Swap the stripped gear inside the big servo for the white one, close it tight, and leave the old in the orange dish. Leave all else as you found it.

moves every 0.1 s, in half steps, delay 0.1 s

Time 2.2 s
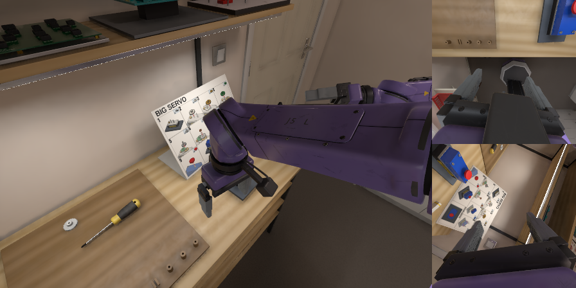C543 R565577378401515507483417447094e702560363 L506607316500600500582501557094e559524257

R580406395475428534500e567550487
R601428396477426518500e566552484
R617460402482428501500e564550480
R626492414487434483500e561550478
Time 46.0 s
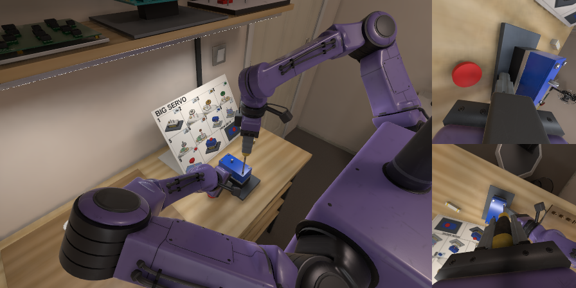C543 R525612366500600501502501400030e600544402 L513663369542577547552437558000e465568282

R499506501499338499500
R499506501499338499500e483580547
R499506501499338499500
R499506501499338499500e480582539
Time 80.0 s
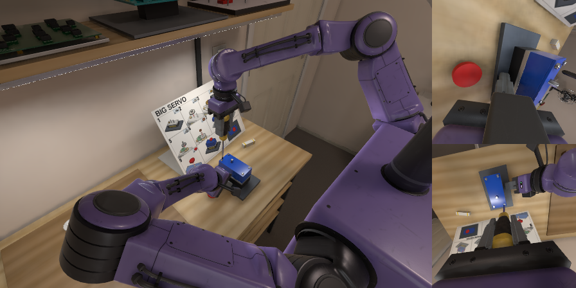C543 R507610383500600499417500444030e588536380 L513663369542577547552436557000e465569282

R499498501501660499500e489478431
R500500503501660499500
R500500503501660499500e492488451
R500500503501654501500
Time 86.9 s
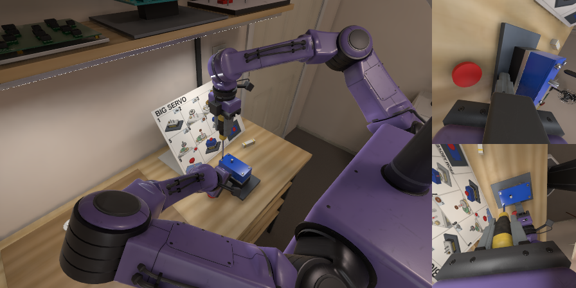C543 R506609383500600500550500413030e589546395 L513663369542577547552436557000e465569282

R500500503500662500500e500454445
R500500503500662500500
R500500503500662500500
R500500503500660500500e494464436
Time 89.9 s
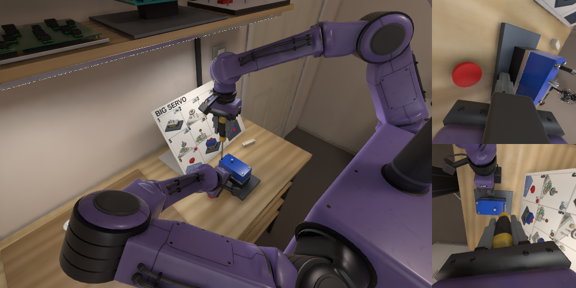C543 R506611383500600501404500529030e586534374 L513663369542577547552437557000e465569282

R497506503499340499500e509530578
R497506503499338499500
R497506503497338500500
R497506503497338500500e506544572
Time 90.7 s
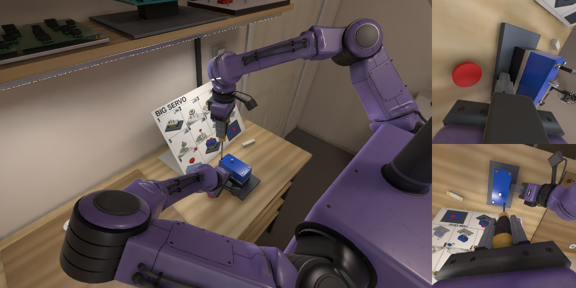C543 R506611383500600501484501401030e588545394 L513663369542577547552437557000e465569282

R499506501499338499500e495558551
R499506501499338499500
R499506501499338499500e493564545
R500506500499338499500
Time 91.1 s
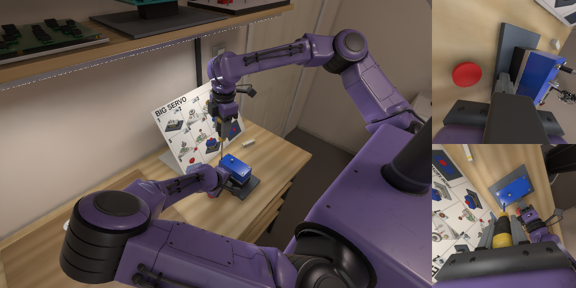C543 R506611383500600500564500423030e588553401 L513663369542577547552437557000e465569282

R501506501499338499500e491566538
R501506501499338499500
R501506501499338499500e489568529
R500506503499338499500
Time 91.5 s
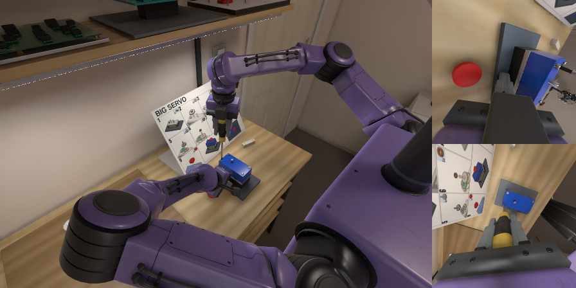C543 R506611383500600500600500499030e586563406 L513663369542577547552437557000e465569282

R500506503499338499500e489566520
R502506504500338500500
R502506504500338500500e488570516
R502506504500338500500
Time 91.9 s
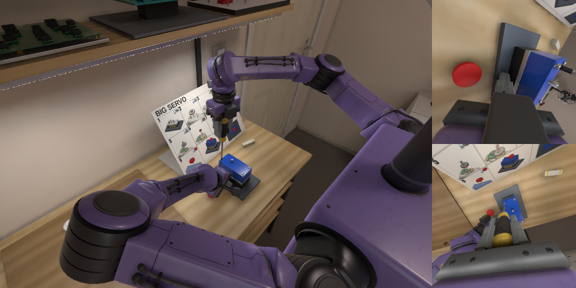C543 R506611383500600500566500575030e584572409 L513663369542577547552436557000e465569282

R500506503500338500500e485572507
R499506504500338500500
R499506504500338500500
R499506504500340500500
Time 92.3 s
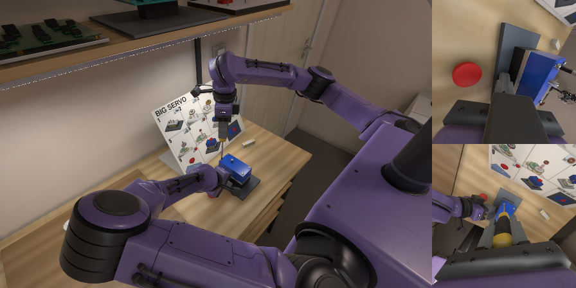C543 R506611383500600500487500599030e582581410 L513663369542577547552437557000e465569282

R499506504500346500500
R499506504500386500500
R499506504499432501500
hold
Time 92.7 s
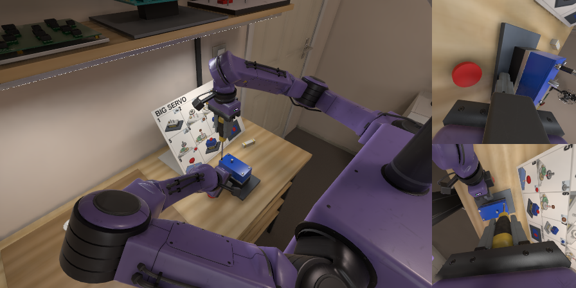C543 R506611383500600500423500564030e580587409 L513663369542577547552437557000e465569282

hold
R499506501500496500500
hold
hold
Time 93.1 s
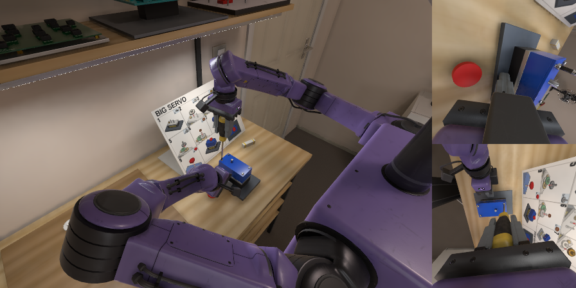C543 R507611383500600500418500558030e580588409 L513663369542577547552437557000e465569282

R499494501
R497486503500508500500
R499484501500548500500
R499486501500594500500
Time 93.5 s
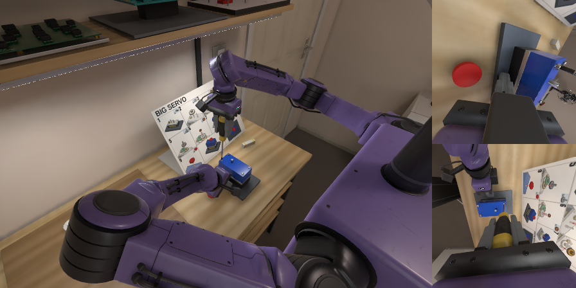C543 R506610384500600500421500562030e580586409 L513663369542577547552437558000e465569282

R499494501500632500500e514442503
R499496501500652500500
R499498501500658500500e518438498
R499498501500660500500
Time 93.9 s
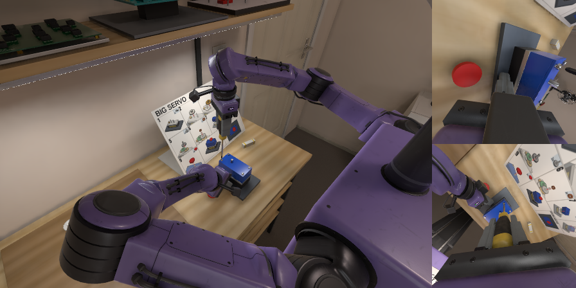C543 R506609383500600500483500599030e583577409 L513663369542577547552437557000e465569282

R500500503500660500500e518438493
R500500503500660500500
R500500503500660500500e518440487
R499500501501660501500
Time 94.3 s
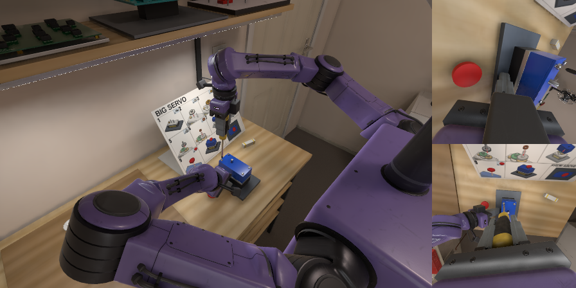C543 R506609383500600500563500577030e585567408 L513663369542577547552437557000e465569282

R499500501501662501500e514442480
R499500501500662500500
R500500503500662500500
R499500504500660500500e511440466
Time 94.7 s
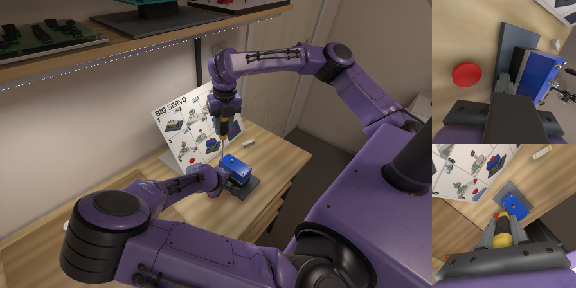C543 R506609383500600500600500502030e588557404 L513663369542577547552437557000e465569282

R499498504500660500500
R499498504500660500500e508446460
R500498503500660500500
R500500503500662500500
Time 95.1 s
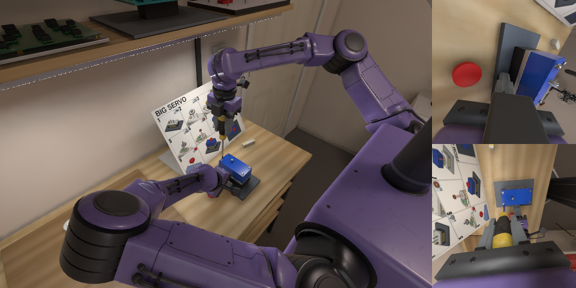C543 R506609383500600500567500426030e589549398 L513663369542577547552436557000e465569282

R500500503500662500500e502450449
R499500504500662500500
R500500503500660500500
R499500501500660500500e496458438
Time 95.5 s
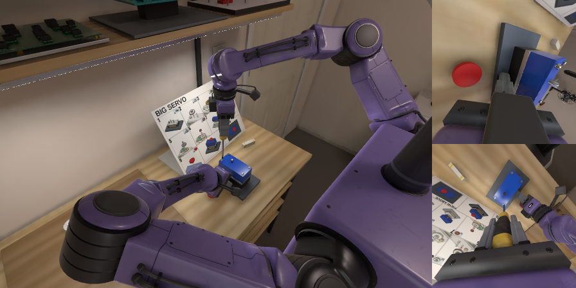C543 R507609383500600500488500401030e589541389 L513663369542577547552437557000e465569282

R499500501500660500500
R499498501500660500500
R499498504500660500500e493470432
R499498504500662500500
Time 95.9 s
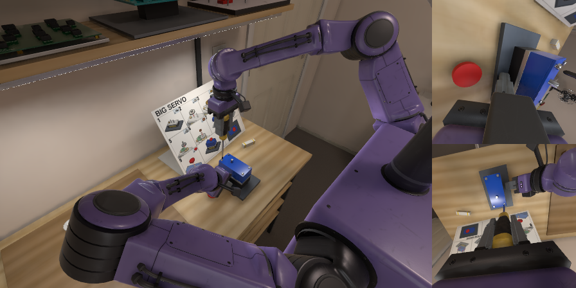C543 R507609383500600500417500444030e588535379 L513663369542577547552437557000e465569282

R499500504500662500500
R500500503500662500500e490486446
R500500503500660500500e495492462
R500500503500652500500e495496476
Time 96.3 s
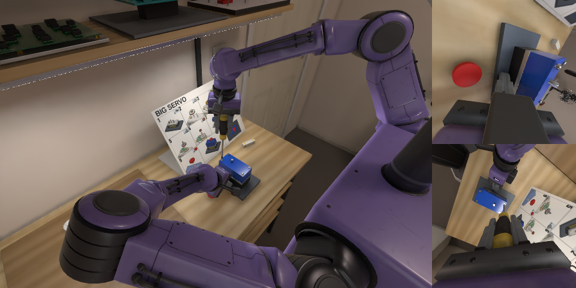C543 R507609383500600499404500526030e586532370 L513663369542577547552436557000e465569282

R499500501501612499500
R499500501501566499500
hold
R500500503500510500500
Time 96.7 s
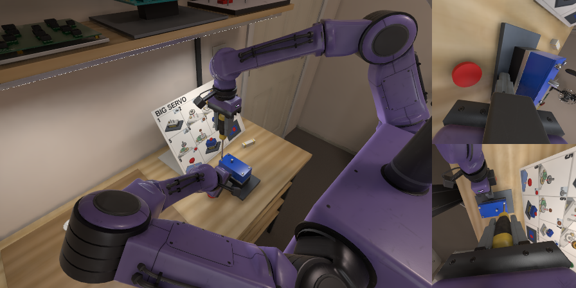C543 R507609383500600500427500568030e585532367 L513663369542577547552437557000e465569282

hold
hold
R499512501
R497522500500492500500
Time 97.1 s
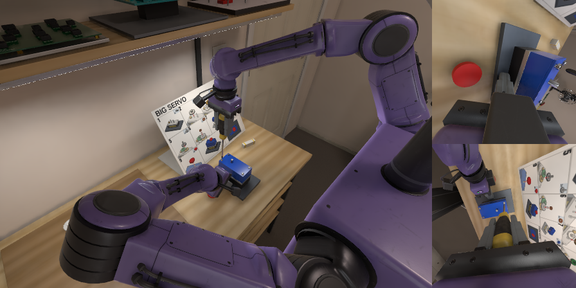C543 R507609384500600500428500569030e586532367 L513663369542577547552437557000e465569282

R497522500500452500500
R496514502500406500500e505510547
R497506503500368500500e511516566
R497506503499348501500
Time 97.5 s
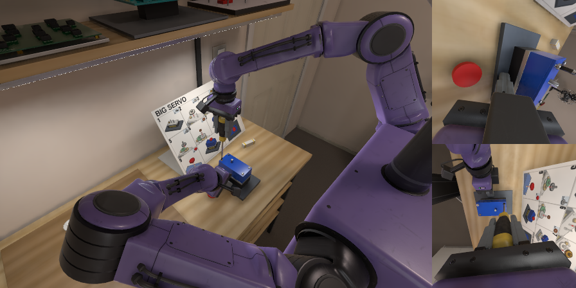C543 R506611383500600501408500539030e586533372 L513663369542577547552436557000e465569282

R497506503497342500500
R497506503497340500500e510532576
R496506502499338499500
R496506502499338499500
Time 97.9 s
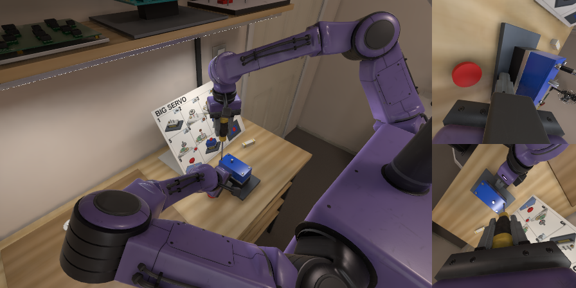C543 R506611383500600501410500457030e588537383 L513663369542577547552437557000e465569282

R497506503497338500500e504546571
R497506503497338500500
R499506501497338500500e501552565
R497506500499338499500
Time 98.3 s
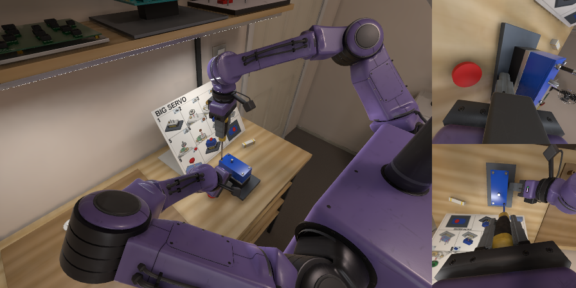C543 R506611383500600501473501404030e588544392 L513663369542577547552437557000e465569282

R497506500499338499500e496558557
R499506501499338499500
R499506501499338499500e494564550
R500506503497338500500
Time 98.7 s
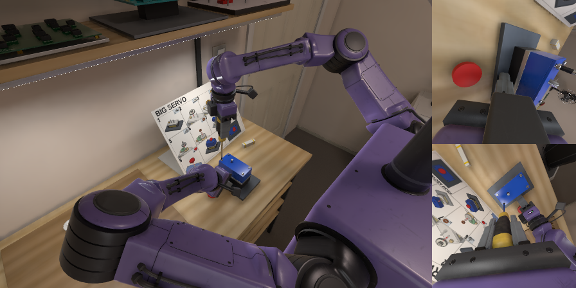C543 R506611383500600501555501417030e588552400 L513663369542577547552437557000e465569282

R500506500499338499500e492566540
R501506501499338499500
R500506500499338499500e488566530
R500506503499338499500
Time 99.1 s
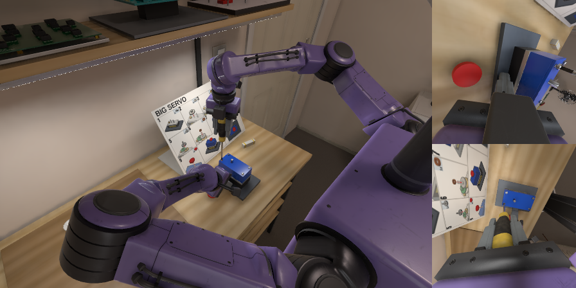C543 R506611383500600501599500487030e586561405 L513663369542577547552437557000e465569282

R500506503499338499500e489566523
R500506503499336499500
R502506504500336500500e486570517
R502506504499338501500
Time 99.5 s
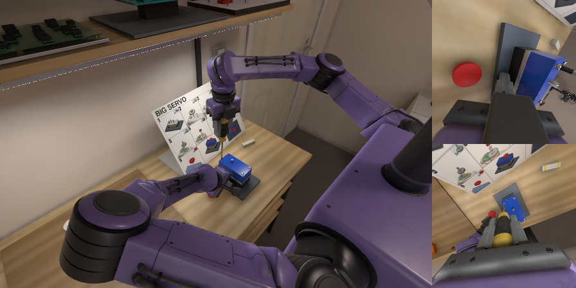C543 R506611383500600500574499567030e584570408 L513663369542577547552437557000e465569282

R502506504499338501500e482574510
R500506503497338500500
R499506504500338500500
R499506504500338500500
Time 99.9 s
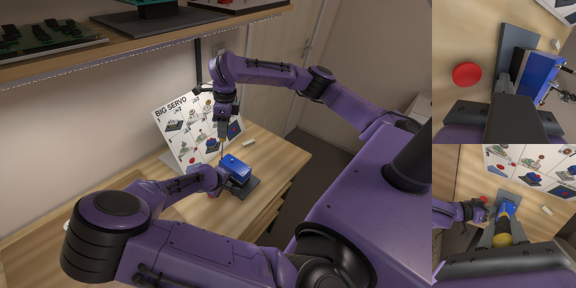C543 R506611383500600500498500600030e582580410 L513663369542577547552437557000e465569282

R499506504500338500500
R497506503500346500500
R497506503500384500500
hold
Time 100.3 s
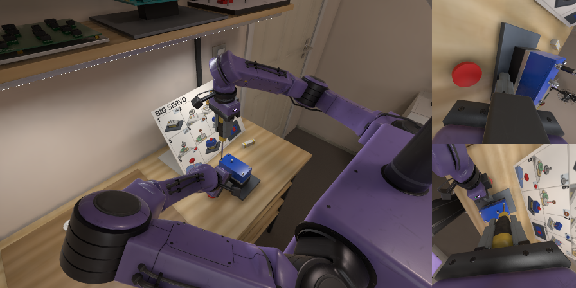C543 R506611383500600501427500568030e580587409 L513663369542577547552437557000e465569282

hold
hold
hold
hold
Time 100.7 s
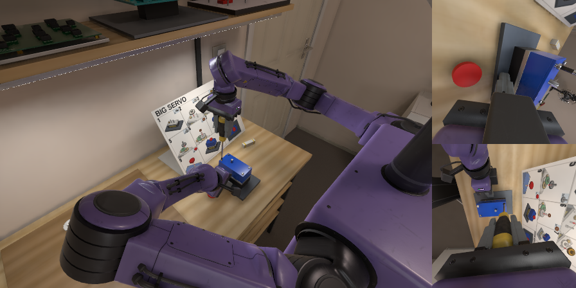C543 R506611383500600500419500558030e580588409 L513663369542577547552437557000e465569282

R497502503500510500500
R499498504500520500500
R499490504500520500500
R500482503500522500500
